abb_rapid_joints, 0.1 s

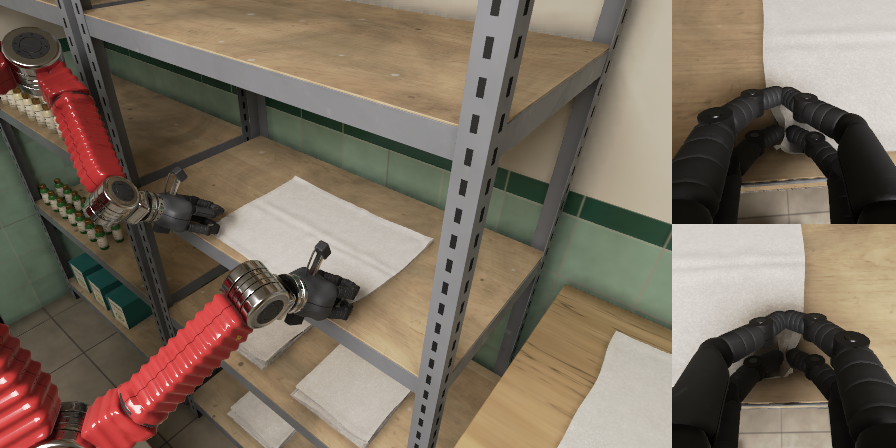R joints 3 22 28 113 38 -70 74, 525 -490 977, 81 0 -58, 0 -100 0, 0, tips 18 -3 146, 18 6 148, -18 8 147, -18 -8 146. L joints 97 -9 -124 98 -145 79 35, 525 -119 978, 83 -6 -55, -8 -100 0, 0, tips 18 3 147, 18 -6 148, -18 -7 147, -18 9 146. Torso joints 516. Camera 35 -890 1580, 62 53 -58, 65 -76 0
T_ROB_R: MoveAbsJ [2.6,22.2,28.1,112.7,37.6,-70.2,74.3], vmax, fine, tool0;
T_ROB_R: g_MoveTo 0.0;
T_ROB_R: Set_thumb [18.4,-3.1,146.5];
T_ROB_R: Set_index [18.4,5.7,147.6];
T_ROB_R: Set_middle [-18.4,8.2,146.8];
T_ROB_R: Set_ring [-18.4,-8.0,146.2];
T_ROB_L: MoveAbsJ [96.8,-9.3,-124.4,98.2,-145.5,79.1,35.4], vmax, fine, tool0;
T_ROB_L: g_MoveTo 0.0;
T_ROB_L: Set_thumb [18.4,2.6,146.8];
T_ROB_L: Set_index [18.4,-6.3,147.7];
T_ROB_L: Set_middle [-18.4,-6.8,147.3];
T_ROB_L: Set_ring [-18.4,8.8,146.5];
Set_torso [516.1];

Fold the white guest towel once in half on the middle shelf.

T_ROB_R: MoveAbsJ [4.4,23.1,27.9,112.8,38.3,-71.4,74.9], vmax, fine, tool0;
T_ROB_R: Set_thumb [18.4,27.0,124.9];
T_ROB_R: Set_index [18.4,-38.0,112.5];
T_ROB_R: Set_middle [-18.4,-35.4,114.2];
T_ROB_R: Set_ring [-18.4,32.7,115.6];
T_ROB_L: MoveAbsJ [98.5,-8.6,-123.0,98.3,-144.0,78.5,33.7], vmax, fine, tool0;
T_ROB_L: Set_thumb [18.4,-28.0,125.3];
T_ROB_L: Set_index [18.4,37.8,112.8];
T_ROB_L: Set_middle [-18.4,36.5,113.6];
T_ROB_L: Set_ring [-18.4,-33.5,115.8];
